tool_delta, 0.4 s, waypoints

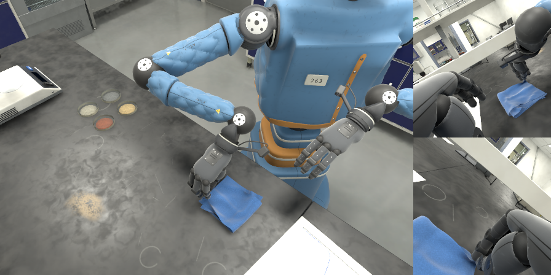R -6 697 412, -15 98 -15, -70 -21 -68, 0, tips 13 44 121, 24 48 124, 6 53 126, -13 52 121. L 260 606 454, -39 91 -12, 66 37 65, 75, tips 17 -1 124, 28 -92 125, 6 -92 124, -17 -92 121. Camera 738, -1 75 66, 100 1 0

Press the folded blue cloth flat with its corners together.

R500500490496500500501t503499500i500504502m500499499r500500500 Lt500500500i500500500m500500500r500500500
